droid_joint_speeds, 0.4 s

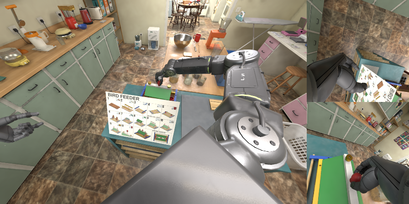R joints 91 69 -115 91 65 -35 41, 562 -407 183, -1 1 -100, 100 -5 -1, 21, tips 12 22 104, 18 55 106, 3 56 105, -11 48 102, -23 50 92. L joints 117 66 -118 108 116 -59 135, 505 201 355, 22 -89 -40, 2 -41 91, 25, tips 13 -13 105, 13 -66 106, 6 -37 62, -8 -34 56, -18 -33 50. Torso joints 886. Base. Head -35 52. Camera 116 -44 689, 50 -35 -79, -57 -82 0

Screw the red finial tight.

[-0.05, -0.23, 0.09, 0.08, -0.46, -0.91, 1.51, 0.91, 0.000, 0.000, 0.000, 0.000, 0.000, 0.000, 0.000, 0.000, 0.000, 0.000, 0.000, 0.000, 0.000, 0.000, 0.000, 0.02, 0.00, 0.01, -0.01, 0.01, -0.02, 0.00, 0.68, 0.000, 0.000, 0.000, 0.000, 0.000, 0.000, 0.000, 0.000, 0.000, 0.000, 0.000, 0.000, 0.000, 0.000, 0.000, -0.010, 0.000, 0.000, 0.000, 0.00, 0.00]
